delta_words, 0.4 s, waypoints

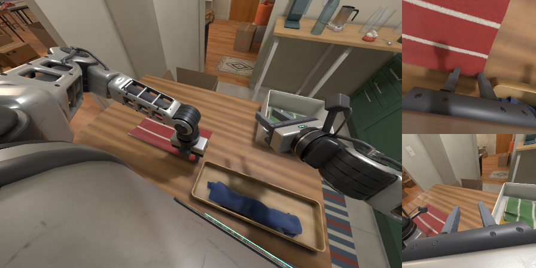R 188 275 263, -22 34 91, 97 0 23, 42. L -37 466 229, 0 100 0, 93 0 -36, 42. Base. Head 29 54. Camera 1339, 0 81 58, 100 0 0

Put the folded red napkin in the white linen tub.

L down 9 B500500500
